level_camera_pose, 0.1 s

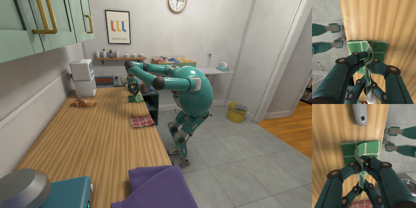R -190 474 1239, 18 98 -4, 93 -15 32, 0, tips 0 -13 145, 12 -1 146, -12 -1 146. L -168 474 1160, 14 98 12, -97 16 -17, 0, tips 0 13 145, 12 0 145, -12 -1 146. Base. Camera 1433, 1 44 90, 100 -3 0
R452619560518598496593485532000t500500500i500500500m500500500 L458618540514598512403516483000t500500500i500500500m500500500 B500500500

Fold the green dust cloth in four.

R449623559523597498593479531000t500517492i500487493m500486492 L455622539519597512404521482000t500483492i500512494m500514493
